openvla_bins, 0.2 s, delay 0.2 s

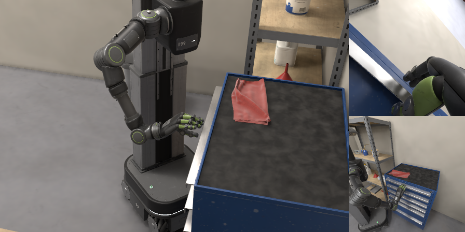R 82 43 1765, 93 36 -3, 27 -75 -61, 46, tips 16 19 114, 25 81 114, 6 81 114, -12 81 112, -28 82 98. Camera 1976, 2 -81 -58

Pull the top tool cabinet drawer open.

133 129 127 128 128 128 141 128 128 128 128 128 128 128 128 128 128 128 128 128 128 128
